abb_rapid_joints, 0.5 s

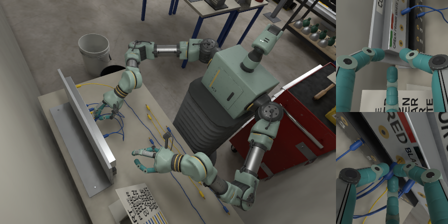R joints 71 40 -64 105 74 -101 148, 649 -213 196, 68 0 -74, 36 -87 34, 10, tips 0 -14 146, 9 5 144, -13 9 146. L joints 62 34 -40 105 92 -78 92, 611 71 293, 52 -69 -50, -85 -42 -32, 26, tips 0 21 147, 18 -11 147, -18 -10 146. Torso joints 361. Base. Camera 785 269 1018, -44 -35 -83, -81 55 20
T_ROB_R: MoveAbsJ [70.8,39.8,-63.8,105.1,73.5,-100.8,148.3], vmax, fine, tool0;
T_ROB_R: g_MoveTo 10.4;
T_ROB_R: Set_thumb [0.0,-13.5,145.9];
T_ROB_R: Set_index [9.2,5.5,144.2];
T_ROB_R: Set_middle [-12.6,9.0,146.5];
T_ROB_L: MoveAbsJ [61.6,34.0,-39.7,105.4,92.2,-78.3,92.4], vmax, fine, tool0;
T_ROB_L: g_MoveTo 25.8;
T_ROB_L: Set_thumb [0.0,21.3,146.9];
T_ROB_L: Set_index [17.7,-10.7,146.9];
T_ROB_L: Set_middle [-18.2,-10.0,146.5];
Set_torso [360.9];
Set_base [0.0,0.0,0.0];

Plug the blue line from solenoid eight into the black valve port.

T_ROB_R: MoveAbsJ [70.7,39.3,-63.7,103.8,72.9,-100.0,147.3], vmax, fine, tool0;
T_ROB_R: g_MoveTo 0.0;
T_ROB_R: Set_thumb [0.0,-10.7,144.7];
T_ROB_R: Set_index [9.1,5.5,144.2];
T_ROB_R: Set_middle [-9.3,5.3,145.0];
T_ROB_L: MoveAbsJ [61.6,34.0,-39.7,105.3,92.2,-78.2,92.3], vmax, fine, tool0;
T_ROB_L: g_MoveTo 26.1;
T_ROB_L: Set_index [17.4,-10.4,146.8];
T_ROB_L: Set_middle [-18.2,-10.1,146.4];
